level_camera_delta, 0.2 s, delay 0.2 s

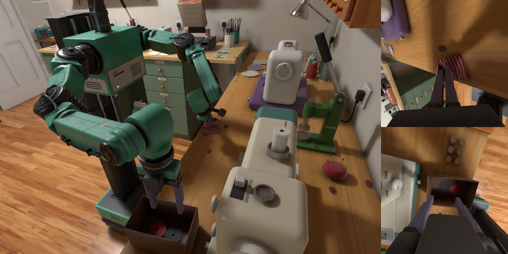R -85 432 314, 0 100 0, -97 0 26, 56. L 58 514 809, 25 76 59, -29 64 -71, 3. Camera 1330, -4 56 83, 100 7 0

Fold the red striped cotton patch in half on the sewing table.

R500500500 L498513496497478500502
